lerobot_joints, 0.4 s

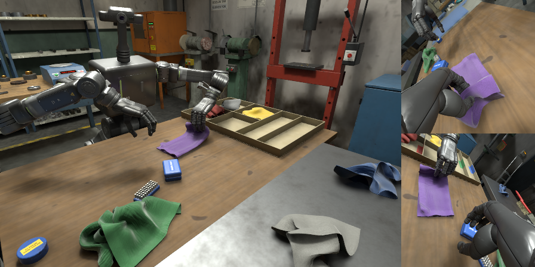R joints 87 64 -60 114 97 -65 -7, 487 -195 934, 8 11 -99, 57 81 14, 40, tips 15 20 124, 21 74 126, 4 75 126, -13 75 122, -28 77 109. L joints 88 47 -74 103 109 -65 -39, 473 99 854, 0 -8 -100, 0 100 -8, 1, tips 17 -45 121, 20 -62 126, 4 -59 126, -13 -53 122, -27 -55 110. Torso joints 170. Base. Camera 1167 -585 1272, -64 64 -42, 71 70 -2
{"right_j1.pos": 87.4, "right_j2.pos": 64.1, "right_j3.pos": -59.6, "right_j4.pos": 113.7, "right_j5.pos": 97.4, "right_j6.pos": -64.6, "right_j7.pos": -7.0, "right_grip.pos": 41, "right_thumb_x.pos": 14.8, "right_thumb_y.pos": 19.7, "right_thumb_z.pos": 124.4, "right_index_x.pos": 21.0, "right_index_y.pos": 74.2, "right_index_z.pos": 125.6, "right_middle_x.pos": 3.9, "right_middle_y.pos": 74.7, "right_middle_z.pos": 125.7, "right_ring_x.pos": -12.7, "right_ring_y.pos": 74.5, "right_ring_z.pos": 121.6, "right_little_x.pos": -27.6, "right_little_y.pos": 76.7, "right_little_z.pos": 109.4, "left_j1.pos": 88.4, "left_j2.pos": 47.3, "left_j3.pos": -73.7, "left_j4.pos": 103.1, "left_j5.pos": 109.0, "left_j6.pos": -65.2, "left_j7.pos": -39.5, "left_grip.pos": 1, "left_thumb_x.pos": 17.2, "left_thumb_y.pos": -44.9, "left_thumb_z.pos": 121.2, "left_index_x.pos": 20.3, "left_index_y.pos": -62.0, "left_index_z.pos": 126.1, "left_middle_x.pos": 3.8, "left_middle_y.pos": -59.4, "left_middle_z.pos": 125.8, "left_ring_x.pos": -13.0, "left_ring_y.pos": -53.3, "left_ring_z.pos": 122.1, "left_little_x.pos": -27.3, "left_little_y.pos": -55.0, "left_little_z.pos": 109.6, "t1.pos": 170.2, "forward.pos": 0.0, "left.pos": 0.0, "turn_left.pos": 0.0}

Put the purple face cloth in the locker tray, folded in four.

{"right_j1.pos": 87.4, "right_j2.pos": 64.2, "right_j3.pos": -59.6, "right_j4.pos": 113.7, "right_j5.pos": 97.4, "right_j6.pos": -64.6, "right_j7.pos": -7.0, "right_grip.pos": 42, "right_thumb_x.pos": 14.9, "right_thumb_y.pos": 19.4, "right_thumb_z.pos": 124.5, "right_index_x.pos": 21.0, "right_index_y.pos": 74.3, "right_index_z.pos": 125.6, "right_middle_x.pos": 3.9, "right_middle_y.pos": 74.7, "right_middle_z.pos": 125.7, "right_ring_x.pos": -12.7, "right_ring_y.pos": 74.6, "right_ring_z.pos": 121.6, "right_little_x.pos": -27.6, "right_little_y.pos": 76.5, "right_little_z.pos": 109.3, "left_j1.pos": 90.0, "left_j2.pos": 47.7, "left_j3.pos": -72.8, "left_j4.pos": 104.4, "left_j5.pos": 108.9, "left_j6.pos": -65.2, "left_j7.pos": -35.8, "left_grip.pos": 0, "left_thumb_x.pos": 18.9, "left_thumb_y.pos": -65.9, "left_thumb_z.pos": 111.2, "left_index_x.pos": 20.2, "left_index_y.pos": -41.1, "left_index_z.pos": 118.1, "left_middle_x.pos": 4.5, "left_middle_y.pos": -49.6, "left_middle_z.pos": 121.6, "left_ring_x.pos": -12.9, "left_ring_y.pos": -53.0, "left_ring_z.pos": 122.0, "left_little_x.pos": -27.3, "left_little_y.pos": -53.7, "left_little_z.pos": 109.6, "t1.pos": 170.2, "forward.pos": -0.1, "left.pos": 0.1, "turn_left.pos": 0.0}
